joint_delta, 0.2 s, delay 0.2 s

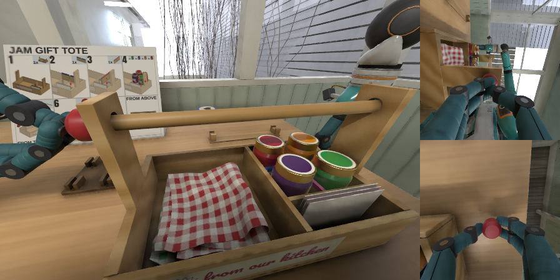R joints 72 81 -79 106 -90 71 -48, 419 -353 40, 0 0 -100, -1 -100 0, 20, tips 0 -18 144, 12 19 146, -12 19 146. L joints 25 67 -35 115 -22 46 -97, 340 105 175, 0 -100 -1, 0 -1 100, 0, tips 0 0 142, 12 1 144, -12 1 144. Torso joints 487. Base. Head -10 30. Camera 197 -16 229, 85 -15 -50, -17 -99 0

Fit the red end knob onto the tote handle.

R500559542497607497418485t500528486i500476490m500476490 Lt500479484i500518489m500518489 E500500
